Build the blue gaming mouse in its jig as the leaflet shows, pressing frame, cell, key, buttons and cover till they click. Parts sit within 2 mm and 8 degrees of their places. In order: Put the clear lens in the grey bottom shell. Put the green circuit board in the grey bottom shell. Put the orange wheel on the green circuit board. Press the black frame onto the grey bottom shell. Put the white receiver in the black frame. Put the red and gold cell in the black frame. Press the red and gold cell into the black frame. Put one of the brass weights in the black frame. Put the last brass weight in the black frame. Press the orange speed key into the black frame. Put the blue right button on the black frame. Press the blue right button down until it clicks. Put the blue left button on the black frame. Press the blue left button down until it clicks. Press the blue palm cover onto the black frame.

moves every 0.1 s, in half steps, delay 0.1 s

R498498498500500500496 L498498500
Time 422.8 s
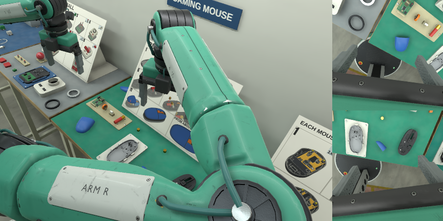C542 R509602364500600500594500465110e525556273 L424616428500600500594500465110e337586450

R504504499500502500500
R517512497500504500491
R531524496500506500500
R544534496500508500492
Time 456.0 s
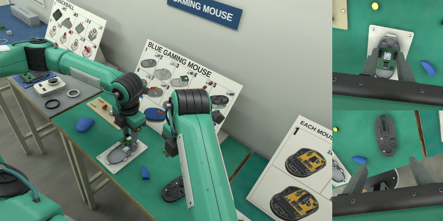C542 R520634343500600500560500420078e527604254 L482657387500600500574500433033e401607433

L503508496
L500510498
L498508498
L498506500
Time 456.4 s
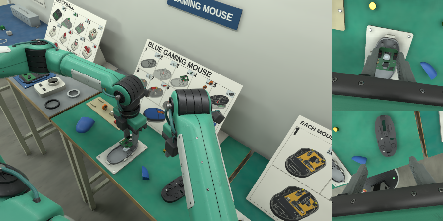C542 R520634343500600500560500420078e527604254 L483659386500600500574500433033e402608432

L498504500
hold
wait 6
L498500500
L498502500
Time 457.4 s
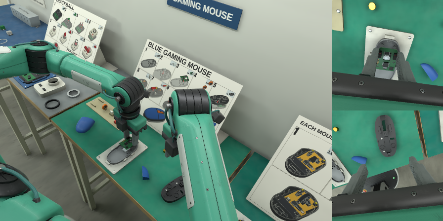C542 R520634343500600500560500420078e527604254 L483660386500600500574500433033e402609432

L498506500
L498508500
L498510500
L498508500
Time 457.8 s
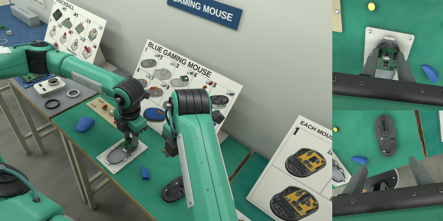C542 R520634343500600500560500420078e527604254 L483662386500600500574500433033e402609432

L496506499
L496504497
hold
hold
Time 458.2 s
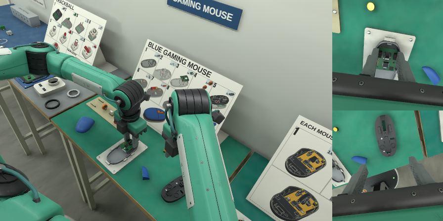C542 R520634343500600500560500420078e527604254 L483663386500600500574500433033e401610432

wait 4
L498500500
hold
L496502499
L496502499
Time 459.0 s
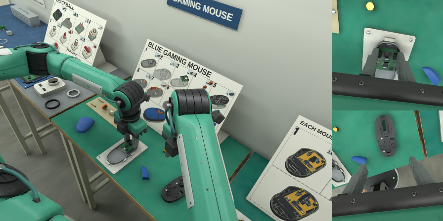C542 R520634343500600500560500420078e527604254 L483664386500600500574500433033e402610431

L496504499
L498504498
hold
L498500500
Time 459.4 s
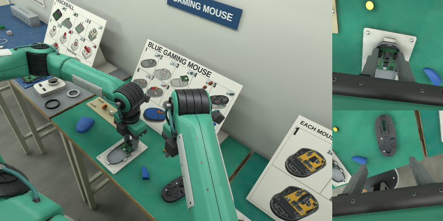C542 R520634343500600500560500420078e527604254 L483665386500600500574500433033e401611431

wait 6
L498498500500500500514
L498498500500500500507
hold
hold
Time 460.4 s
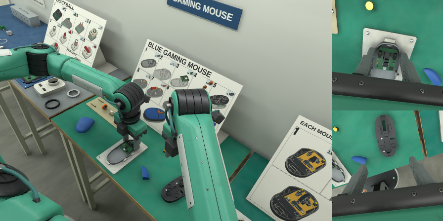C542 R520634343500600500560500420078e527604254 L483665386500600500574500433041e402611431

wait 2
L498490500
L498482498
L496474497
L494470501500500500497
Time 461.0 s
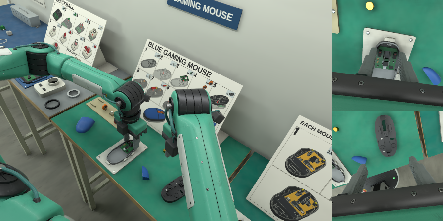C542 R520634343500600500560500420078e527604254 L483664386500600500574500433040e402610431

L484468517
L473470533500500500497
L466474546
L461480552500500500497
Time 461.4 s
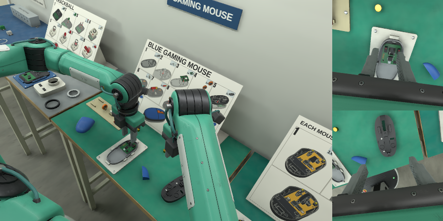C542 R521634342500600500560500420078e527604254 L481658389500600500574500433034e399607435

L456488559
L453496564500500500497
L450502568
L450502570500500500497
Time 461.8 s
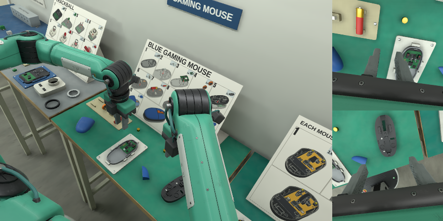C542 R520634343500600500560500420078e527604254 L472655401501600500574500433028e389606443

L452500570e441508533
L454496570502500500497
L452500568
L452502566500500502497
